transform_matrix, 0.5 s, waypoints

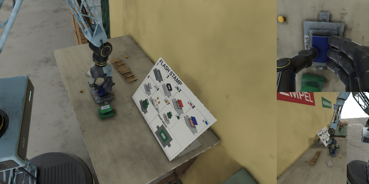R 470 314 860, -6 2 -100, 98 20 -6, 19, tips 0 -23 176, 30 19 178, 0 19 178, -30 19 178. Base. Camera 423 -394 1616, 24 62 -75, 96 -28 8
matrix: -0.199 0.978 -0.062 0.470 0.979 0.201 0.023 0.314 0.035 -0.056 -0.998 0.860; gripper: 0.019; thumb: 0.000 -0.023 0.176; index: 0.030 0.019 0.178; middle: 0.000 0.019 0.178; ring: -0.030 0.019 0.178
base: 0.000 0.000 0.000

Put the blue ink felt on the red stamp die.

matrix: -0.199 0.980 -0.023 0.473 0.980 0.199 0.005 0.312 0.009 -0.021 -1.000 0.858; gripper: 0.004; thumb: 0.000 -0.008 0.171; index: 0.030 0.011 0.175; middle: 0.000 0.012 0.176; ring: -0.030 0.012 0.176
